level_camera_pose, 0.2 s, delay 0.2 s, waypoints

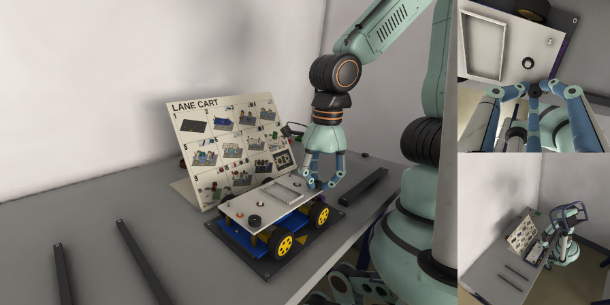R 214 268 483, 0 100 0, 91 0 42, 19, tips 0 -16 146, 16 10 146, -15 9 146. Base. Camera 360, 0 37 93, 100 0 0
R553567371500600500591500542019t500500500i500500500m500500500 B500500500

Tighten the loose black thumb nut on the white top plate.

R553567371500600500586500551027t500495500i504502500m496502500 B500499500
